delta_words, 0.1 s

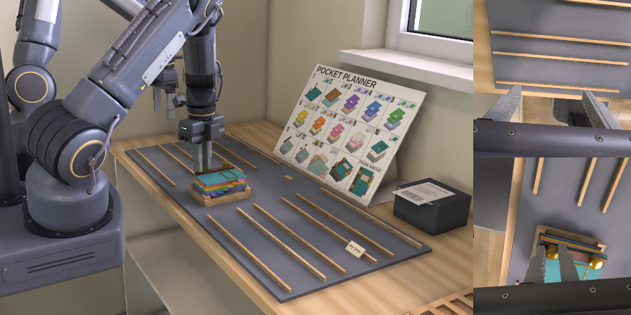R -81 467 1196, 0 100 0, 66 1 75, 17. L -199 392 1417, 0 100 -1, 48 0 -88, 85. Base. Camera 552, 0 35 94, 100 -1 0

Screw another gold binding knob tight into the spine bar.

R down 1 near 1 cw 29 tipright 1 close 17 L right 0 tipaway 0 B500500500
